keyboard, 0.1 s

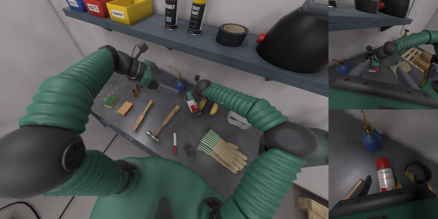R 190 583 491, 4 87 49, 96 -18 23, 79. L 40 338 367, 85 52 10, 12 0 -99, 89. Base. Head 21 56. Camera 1541, 0 83 56, 100 0 0

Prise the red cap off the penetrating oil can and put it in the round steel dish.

R> d2 f4 w3 k2 l1
